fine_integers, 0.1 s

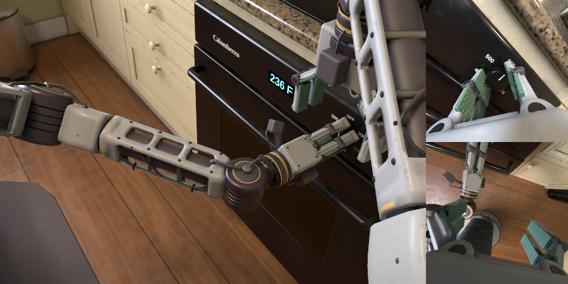R 612 -69 950, 0 0 -100, 0 -100 0, 112. L 776 46 769, 100 0 0, 0 -48 88, 40. Camera 211 -359 1339, 41 62 -67, 83 -56 0
61157,-6930,94950,31406,2,-35,11191,77650,4579,76852,15692,9286,15627,4030

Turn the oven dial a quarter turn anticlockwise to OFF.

61120,-6900,94980,31402,3,-11,11194,77466,4509,76976,15490,9420,15487,6248
